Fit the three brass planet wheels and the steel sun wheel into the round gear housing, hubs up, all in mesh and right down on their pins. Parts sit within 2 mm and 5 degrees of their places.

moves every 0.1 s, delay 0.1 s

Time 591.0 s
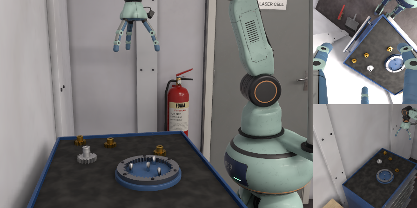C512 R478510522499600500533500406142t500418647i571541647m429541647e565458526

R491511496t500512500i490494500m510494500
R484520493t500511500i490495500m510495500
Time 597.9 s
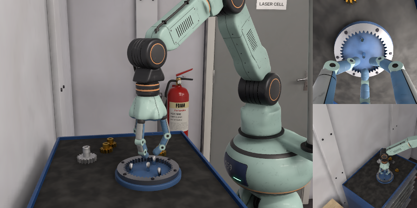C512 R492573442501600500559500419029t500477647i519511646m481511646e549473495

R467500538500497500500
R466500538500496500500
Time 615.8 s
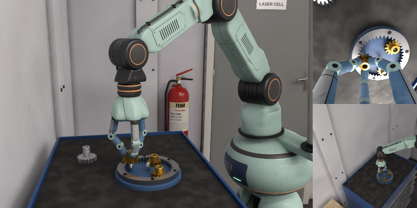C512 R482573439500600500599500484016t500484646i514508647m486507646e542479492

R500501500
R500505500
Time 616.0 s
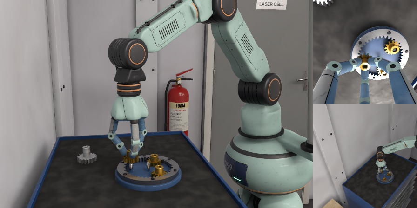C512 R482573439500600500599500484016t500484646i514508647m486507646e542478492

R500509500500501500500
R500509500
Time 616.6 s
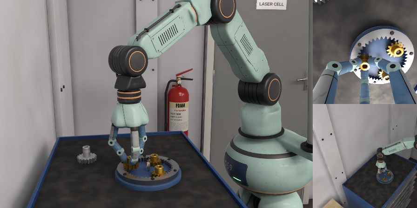C512 R482578439501600500599500483016t500484646i514508647m486507646e541480491

R500507500
R500506500
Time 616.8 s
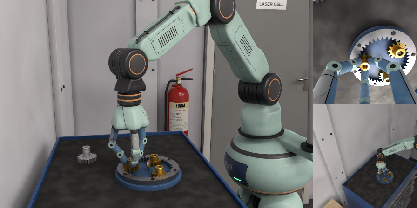C512 R482580439500600500599500483016t500484646i514508647m486508646e541480491

R500504500
hold
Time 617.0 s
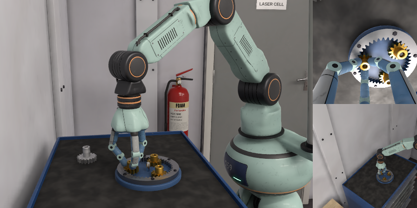C512 R482581439501600500599499483016t500484646i514508647m486508646e540481490

hold
Rt500505498i494496497m506497497
R500498500t500501500i499500500m501500500
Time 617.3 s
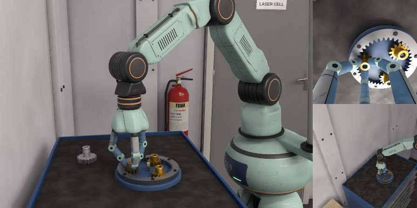C512 R482581439500600500599500483016t500484646i514508647m486508646e540481490

R500492500t500498500i502501500m498501500
R498485502t500499500i500500499m499500500
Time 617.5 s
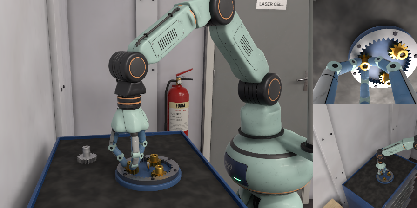C512 R482581439501600500599500483018t500483647i515508647m485508647e540481490

R489480508t500498499i502501499m498501499
R477480516t500494500i506503500m495503500
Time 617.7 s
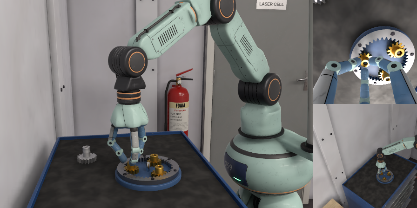C512 R481577440500600500599500483019t500482646i515508646m484508646e541480491

R465486524500501500500t500490500i509505500m492505500
R458493530
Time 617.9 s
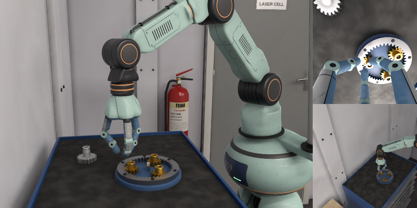C512 R475573444500600500599500483025t500479646i518510646m482510646e540480493

R456498532m495503500
R456499532500501501500
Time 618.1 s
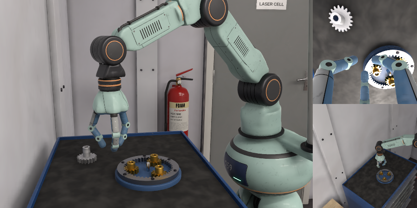C512 R466572451500600500598500482036t500473646i523513646m478512646e536482495

R459501529i501501500
R463502526
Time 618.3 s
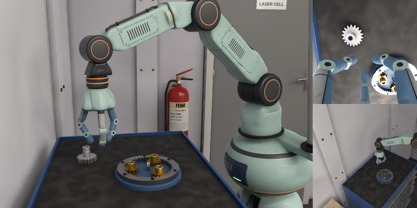C512 R456571458500600500598500482039t500472646i524513646m476513646e531485498

R472504520500501500500
R482504513
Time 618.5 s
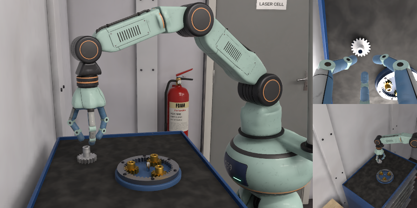C512 R449572464500600500598500481039t500472646i524514646m476513646e526489500

R491502506
hold
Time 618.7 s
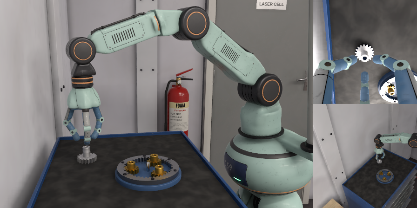C512 R446573466500600500598499481039t500472646i524514646m476513646e524491501

hold
hold
R501505499t500501500i498499500m502499500
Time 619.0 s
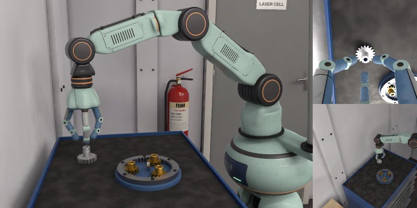C512 R446573466500600500598500481039t500472646i524514646m476513646e523492501

R502511499t500505499i493496498m507497498
R501515499t500504500i496498500m504498500
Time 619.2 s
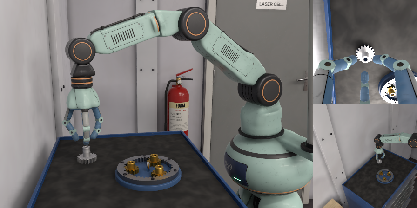C512 R446574466500600500598500481039t500472646i524514646m476513646e523492501

R500516499t500504501i497498501m503498501
R500513500t500503501i498499501m502499501
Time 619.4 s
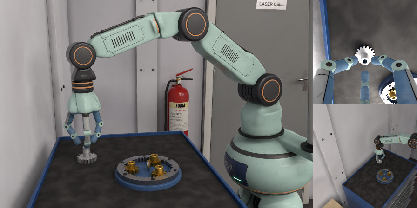C512 R446577466500600500598500481031t500476646i520511645m480512645e523493500

R500509500t500504501i497498501m503498501
Rt500505500i495498500m504498500
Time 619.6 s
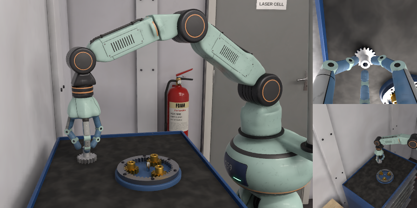C512 R446580466500600500598500481029t500477647i520511647m480511647e522494500

Rt500505500i495498500m504498500
Rt500506500i495497500m505497500
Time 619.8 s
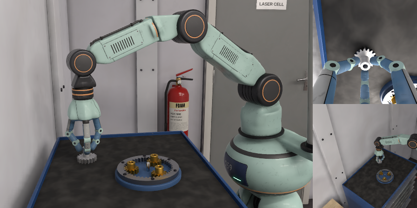C512 R446581466500600500598500481024t500480647i518510647m482510647e522494500

Rt500506500i499499500m505497500
Rt500500499m505497500
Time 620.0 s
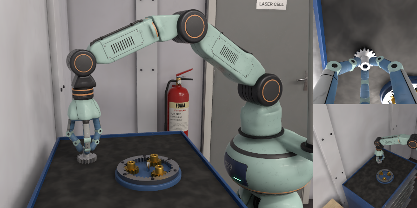C512 R446581466500600500598500481020t500483647i516510647m485509647e522494500

Rt500504498i495497497m503498498
Rt500508496i489493494m508495495
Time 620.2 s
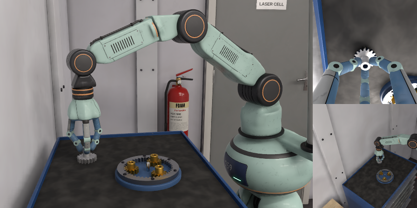C512 R446581466500600500598500481019t500483647i516510648m486508648e522494500

R500499500t500511495i486492493m510494493
R500495500
R501487500
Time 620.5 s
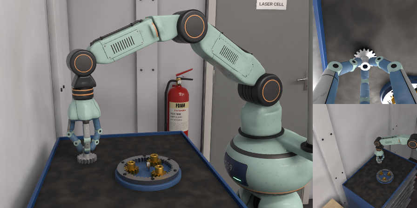C512 R446581466500600500598500481016t500484647i515509647m487508646e522494500

R505480498t500511495i487492493m512493493
R515475493t500512495i486490492m513492493
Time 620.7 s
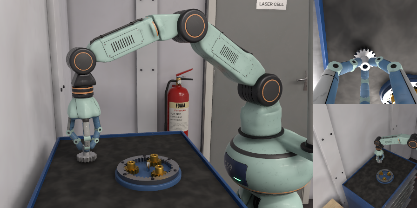C512 R446579466500600500598500481016t500484647i515509647m487508646e523493500

R525474487500501500500t500513494i484490491m515492492
R535479482
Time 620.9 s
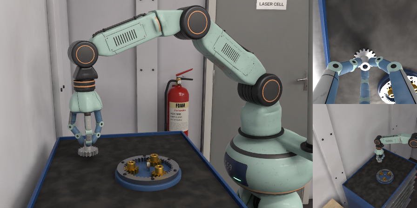C512 R449574465500600500598500481016t500484647i515509647m487508646e525490500

R542487479501501500500i484490491
R545493477m514491492
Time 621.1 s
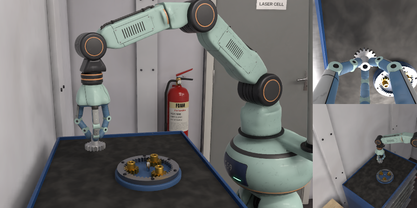C512 R456569461500600500598500480016t500485647i515509647m487508646e531484500

R546497477500501499500
R546499477
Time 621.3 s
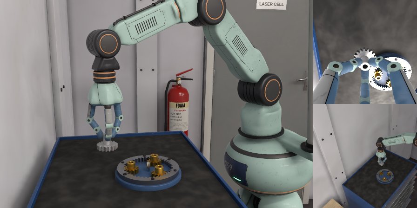C512 R466568455499600500598501479016t500485647i515509647m487508646e537479499

R545500478500501500500
R542501479500501500500
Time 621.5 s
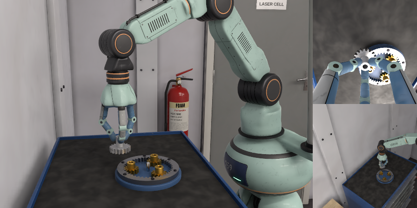C512 R475568450500600500598500479016t500485647i514509647m487508646e542476498

R535502482500501499500
R526503487500501499500
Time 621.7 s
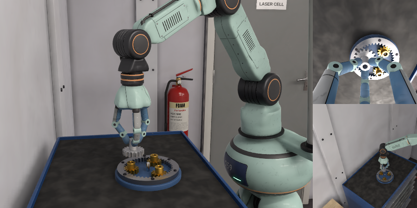C512 R485568445499600500597501478016t500485647i514509647m487508646e547473497

R516504492
R508503496
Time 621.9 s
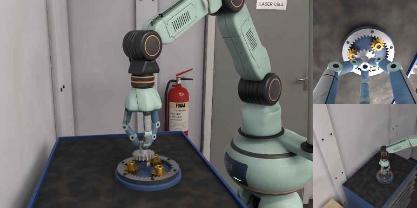C512 R491569442500600501597501477016t500485647i514509647m487508646e549472496

hold
hold
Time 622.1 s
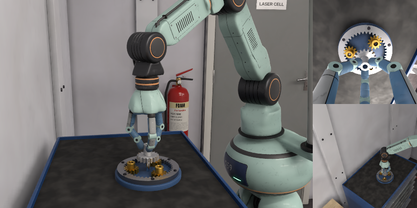C512 R493570441500600501597500477016t500485647i514509647m487508646e550472496

hold
R500504500500501500500
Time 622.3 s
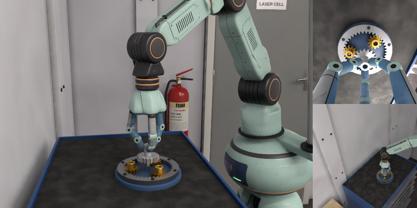C512 R493570441500600500597500477016t500485647i514509647m487508646e550472496

R500509501500502500500
R500510501
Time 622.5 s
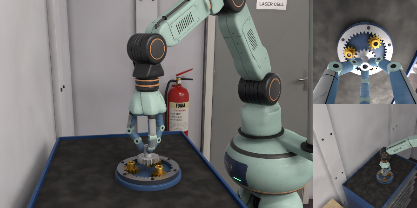C512 R493571441500600500597500476016t500485647i514509647m487508646e549472495

R500508500
R500506500
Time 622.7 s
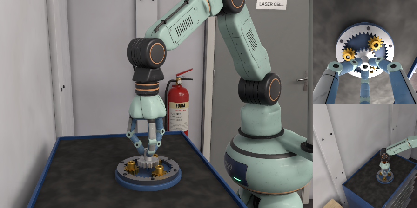C512 R493573441500600501597500475016t500485647i514509647m487508646e549473495

R500506500
R500507500
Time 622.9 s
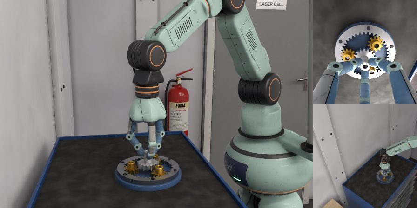C512 R493575441500600500597500475016t500485647i514509647m487508646e548473495

R500507500
R500505500
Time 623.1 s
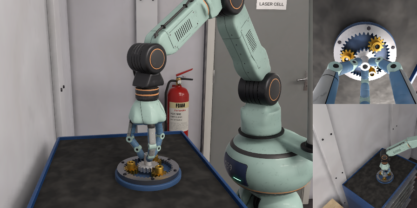C512 R492577441500600500597500475016t500485647i514509647m487508646e548474494

R500503500
hold
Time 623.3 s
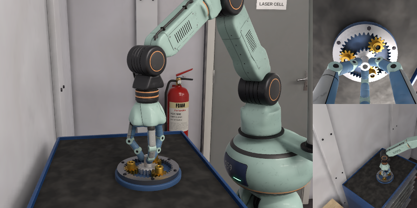C512 R492578441500600500597500475016t500485647i514509647m487508646e548474494

R500500500
hold
